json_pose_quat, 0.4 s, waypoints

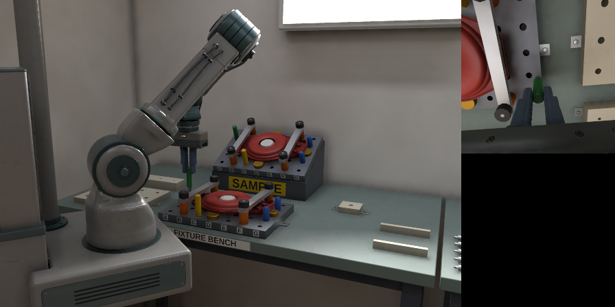R 346 338 110, 0 1 -100, -62 79 0, 15. Base. Camera -140 -925 455, 44 87 -22, 90 -45 0
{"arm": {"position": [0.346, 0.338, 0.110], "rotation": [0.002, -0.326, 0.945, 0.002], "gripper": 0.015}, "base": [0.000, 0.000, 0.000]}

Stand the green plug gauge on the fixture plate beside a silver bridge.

{"arm": {"position": [0.357, 0.323, 0.096], "rotation": [0.003, -0.326, 0.945, 0.001], "gripper": 0.000}}
